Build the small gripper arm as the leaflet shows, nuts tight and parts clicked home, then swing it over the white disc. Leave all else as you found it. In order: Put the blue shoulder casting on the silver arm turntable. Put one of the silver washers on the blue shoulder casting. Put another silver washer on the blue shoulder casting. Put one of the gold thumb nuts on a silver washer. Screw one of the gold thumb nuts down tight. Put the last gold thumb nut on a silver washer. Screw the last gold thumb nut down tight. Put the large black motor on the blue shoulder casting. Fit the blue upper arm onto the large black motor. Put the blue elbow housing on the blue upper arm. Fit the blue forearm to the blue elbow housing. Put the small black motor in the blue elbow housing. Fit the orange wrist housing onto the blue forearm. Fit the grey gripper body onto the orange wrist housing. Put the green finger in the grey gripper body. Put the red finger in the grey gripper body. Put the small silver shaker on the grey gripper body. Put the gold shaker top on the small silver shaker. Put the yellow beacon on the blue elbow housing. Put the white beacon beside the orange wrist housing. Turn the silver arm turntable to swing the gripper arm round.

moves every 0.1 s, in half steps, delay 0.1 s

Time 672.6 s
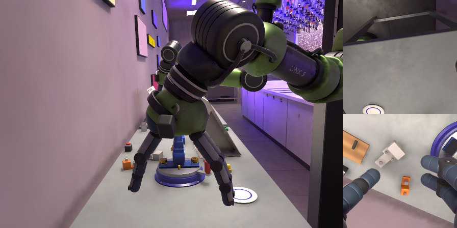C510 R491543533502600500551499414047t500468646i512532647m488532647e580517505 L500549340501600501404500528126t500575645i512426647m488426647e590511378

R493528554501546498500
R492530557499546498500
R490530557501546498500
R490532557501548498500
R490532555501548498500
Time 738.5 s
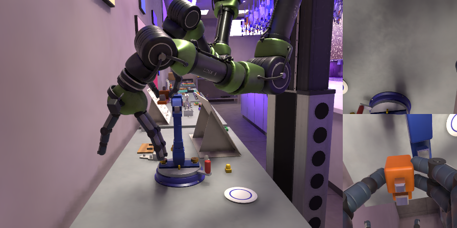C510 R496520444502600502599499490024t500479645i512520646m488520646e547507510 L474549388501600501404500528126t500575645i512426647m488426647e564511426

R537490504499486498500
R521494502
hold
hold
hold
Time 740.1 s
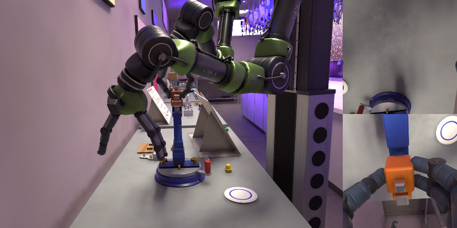C510 R502523444501600501600499498024t500479645i512520646m488520646e550509513 L474549388501600501404500528126t500575645i512426647m488426647e564511426

hold
R501502504
hold
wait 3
R503502503
R503506503
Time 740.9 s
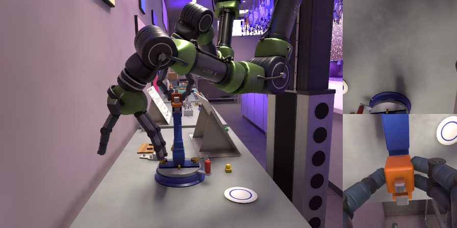C510 R502524444502600501600499498024t500479645i512520646m488520646e550509514 L474549388501600501404500528126t500575645i512426647m488426647e564511426

R503508503
R501508502
R502508501
R502508501
R503508503
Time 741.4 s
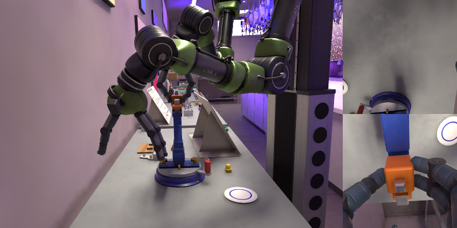C510 R502526444501600501600499498024t500479645i512520646m488520646e551510514 L474549388501600501404500528126t500575645i512426647m488426647e564511426

R501508504
R503508503
R503508503
R502508501
R501508502
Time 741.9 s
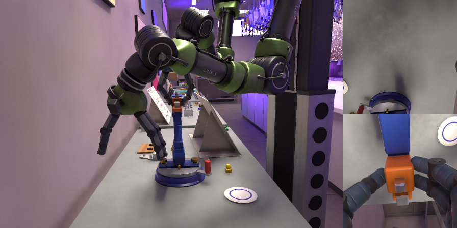C510 R502528444501600501600499498024t500479645i512520646m488519646e551510515 L474549388501600501404500528126t500575645i512426647m488426647e564511426

R501508502
R501508504
R503508503
R503508503
R503510503
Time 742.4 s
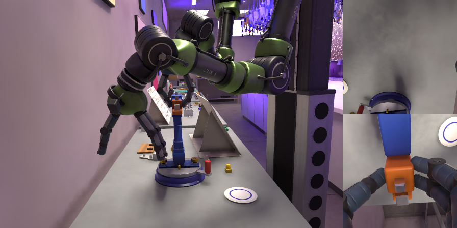C510 R502530444501600501600499498024t500479645i512520646m488520646e551510516 L474549388501600501404500528126t500575645i512426647m488426647e564511426

hold
R504508505
hold
R501498502500500500500
R501498504
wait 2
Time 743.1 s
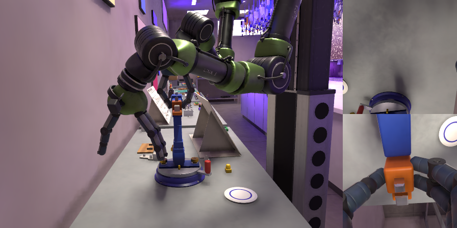C510 R502530444501600501600499498024t500479645i512519646m488519646e552510516 L474549388501600501404500528126t500575645i512426647m488426647e564511425

hold
hold
R503498503
R503496503
hold
hold
hold
hold
hold
hold
hold
R503496503
R503494503
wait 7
R503496503t500514496i500489496m500488496
R501498502t500499500i500499500m500499500
Rt500499500i500501500m500501500
Rt500498500i500502500m500503500
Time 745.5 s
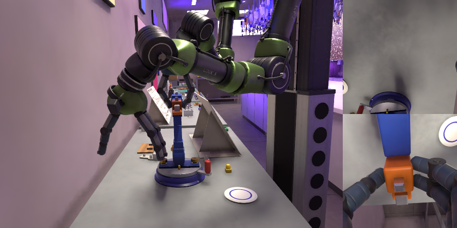C510 R502530444501600501600499498027t500477646i512520646m488520647e552510516 L474549388501600501404500528126t500575645i512426647m488426647e564511426

Rt500497500i500503500m500504500
Rt500493500i500508500m500509500
Rt500491500i500510500m500510500
Ri500508500
Rt500497500
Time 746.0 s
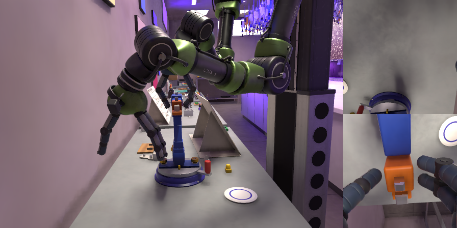C510 R502530444501600501600499498044t500469646i512529646m488530647e551510516 L474549388501600501404500528126t500575645i512426647m488426647e564511426

hold
hold
R505486503t500496500i500504500m500504500
R505472503t500488500i500512500m500512500
R504458501
R501452502
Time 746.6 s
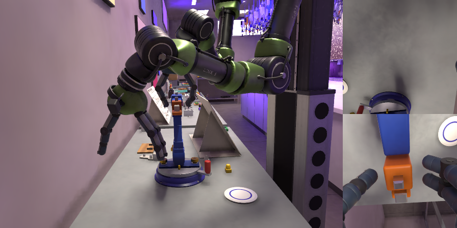C510 R503528444501600500600499498061t500460646i512538647m488538647e551510515 L474549388501600501404500528126t500575645i512426647m488426647e564511426

R484450503i500504500
R463454509500502500500
R433466527500510500500
R409482546500518500500
R404500569502530499500
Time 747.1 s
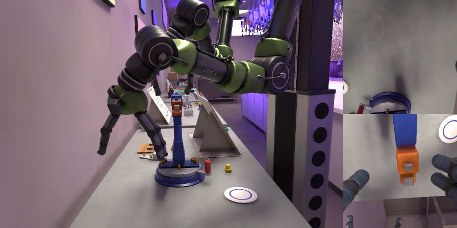C510 R498519444501600500600499496072t500455646i512544646m488544647e548508512 L474549388501600501404500528126t500575645i512426647m488426647e564511426

R411514585501538498500
R423528592501544498500
R434540593502546499500
R442548591502548499500
R446552590502548501500
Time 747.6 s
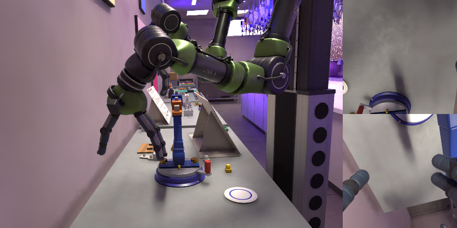C510 R478524462503600501595497468072t500455646i512544646m488544647e541509518 L474549388501600501404500528126t500575645i512426647m488426647e564511426

R449556588501548502500
R455562587501546502500
R459566585501546502500
R465568584499546504500
R466570581499548504500
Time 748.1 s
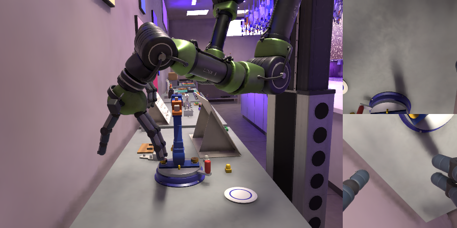C510 R468536479503600500579498438072t500455646i512544646m488544647e540511526 L474549388501600501404500528126t500575645i512426647m488426647e564511426

R469572578499548504500
R473574575499548504500
R475576570499546504500
R477576568499546504500
R478574567501546502500
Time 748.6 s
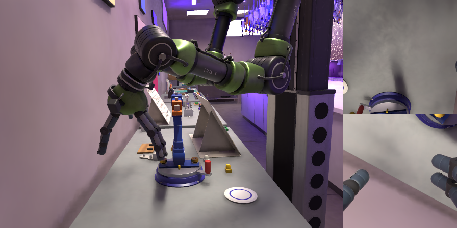C510 R462552494500600498554499416072t500455646i512544646m488544647e541513532 L474549388501600501404500528126t500575645i512426647m488426647e564511426

R480570567501548502500
R480566567501548502500
R480564567501546502500
R483562568501546502500
R482558566500546500500
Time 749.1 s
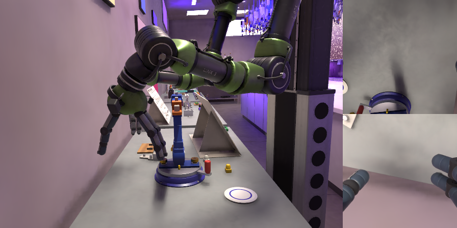C510 R457566508498600499523499403072t500455646i512544646m488544647e538512535 L474549388501600501404500528126t500575645i512426647m488426647e564511426

R482550566500548500500
R483542562499548498500
R484536559499546498500
R488530556501544496500
R487524554501542496500
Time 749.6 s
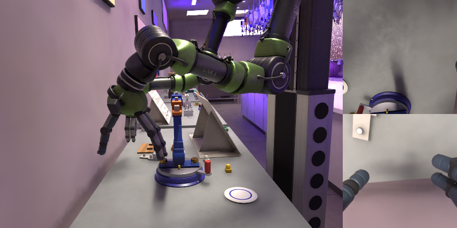C510 R454576520499600499490499401072t500455646i512544646m488544647e532510536 L474549388501600501404500528126t500575645i512426647m488426647e564511426

R489516545501534498500
R492510536501526498500
R496502522501516498500
R500500513
R502498506500504500500
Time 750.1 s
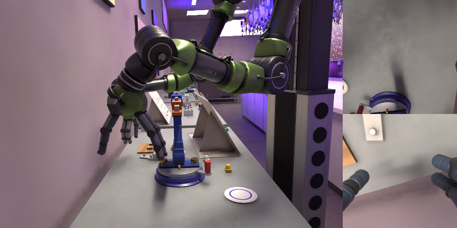C510 R451579528502600500469500405072t500455646i512544646m488544647e527509538 L474549388501600501404500528126t500575645i512426647m488426647e564511426

hold
hold
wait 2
R500500500
hold
hold
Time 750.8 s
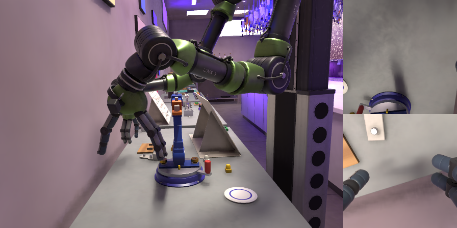C510 R451579528501600500468500405072t500455646i512544646m488544647e527508538 L474549388501600501404500528126t500575645i512426647m488426647e564511426

hold
R502498499 B499500500
B491502500
B477505500
B462509500
R515492502 B452511501
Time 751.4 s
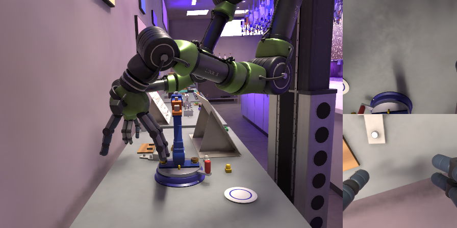C510 R456580528502600500468500405072t500455646i512544646m488544647e537509538 L478550388501600500404501528126t500575645i512426647m488426647e573512426

B449511501
B454510501
B465508500
B481504500
hold
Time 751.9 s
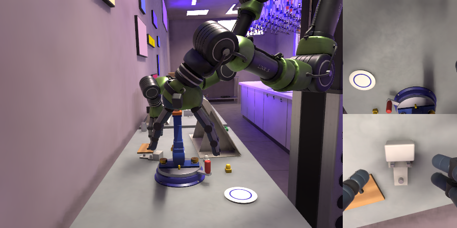C510 R484578529501600500469500405072t500455646i512544646m488544647e557508538 L506548389500600501404499528126t500575645i512426647m488426647e594511426

hold
hold
hold
hold
hold
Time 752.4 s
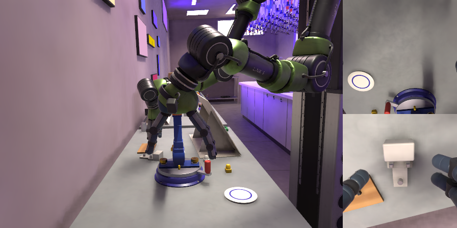C510 R480580529502600500469500405072t500455646i512544646m488544647e557509539 L502549389501600500404501528126t500575645i512426647m488426647e594512427

hold
hold
hold
hold
hold
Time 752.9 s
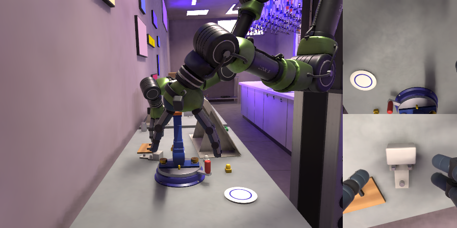C510 R481579528501600500469500405072t500455646i512544646m488544647e557508538 L504549389501600501404500528126t500575645i512426647m488426647e594511426

hold
hold
R502500501
R498506501500502500500
R496512501 L498500501
